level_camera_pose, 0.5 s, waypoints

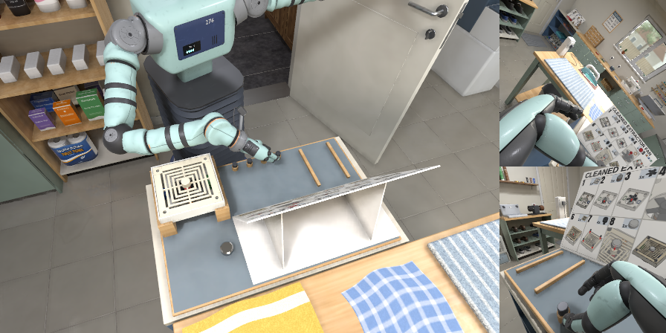R 68 713 582, 55 71 44, 62 0 -78, 19, tips 13 17 104, 13 61 105, 5 37 62. L 378 352 898, -60 10 -80, -76 -40 52, 81, tips 13 10 103, 18 -89 104, 3 -89 105. Base. Camera 1630, 0 80 60, 100 1 0
R517678396555571544562500422019t500500500i500500500m500500500 L594588474440510420424460552081t500500500i500500500m500500500 B500500500

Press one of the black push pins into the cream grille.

R521682399556571544562499422012t500505500i500496500
